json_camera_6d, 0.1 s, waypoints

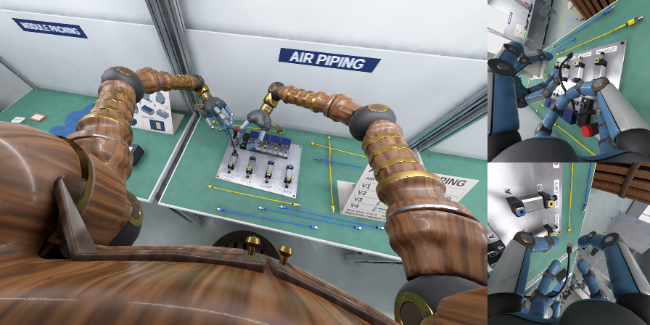R 10 -95 839, -50 82 28, -68 -18 -71, 57, tips 0 -38 179, 38 0 179, 0 39 179, -39 0 179. L -87 -179 880, 56 83 6, -82 56 -9, 0, tips 0 7 164, 115 0 177, -1 -10 164, -116 0 177. Base. Camera 870, 0 -50 -87
{"right": {"position": [0.010, -0.095, 0.839], "rotation": [0.532, 0.545, -0.648, -0.681, -0.180, -0.710], "gripper": 0.057, "thumb": [0.000, -0.038, 0.179], "index": [0.038, 0.000, 0.179], "middle": [0.000, 0.039, 0.179], "ring": [-0.039, 0.000, 0.179]}, "left": {"position": [-0.087, -0.179, 0.880], "rotation": [0.106, 0.002, -0.994, -0.824, 0.560, -0.087], "gripper": 0.000, "thumb": [0.000, 0.007, 0.164], "index": [0.115, 0.000, 0.177], "middle": [-0.001, -0.010, 0.164], "ring": [-0.116, 0.000, 0.177]}, "base": [0.000, 0.000, 0.000]}

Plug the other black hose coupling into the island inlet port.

{"right": {"position": [0.006, -0.089, 0.833], "rotation": [0.541, 0.514, -0.666, -0.674, -0.210, -0.709], "gripper": 0.058, "thumb": [0.000, -0.038, 0.179], "index": [0.038, 0.000, 0.179], "middle": [0.000, 0.039, 0.179], "ring": [-0.038, -0.001, 0.178]}, "left": {"position": [-0.086, -0.179, 0.881], "rotation": [0.112, -0.016, -0.994, -0.826, 0.554, -0.102], "gripper": 0.000, "thumb": [0.000, -0.011, 0.146], "index": [0.115, 0.000, 0.177], "middle": [0.000, 0.018, 0.138], "ring": [-0.116, 0.000, 0.177]}, "base": [0.000, 0.000, 0.000]}
